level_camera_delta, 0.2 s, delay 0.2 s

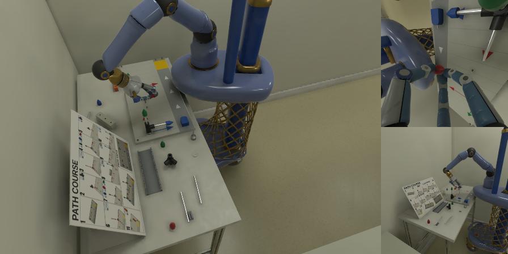R -186 725 798, 56 77 30, -82 50 26, 9, tips 0 -28 146, 3 2 147, -5 -1 147. Base. Camera 868, -1 77 64, 100 1 0

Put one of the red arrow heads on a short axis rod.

R488504504529577504505t500510497i485491489m517494489
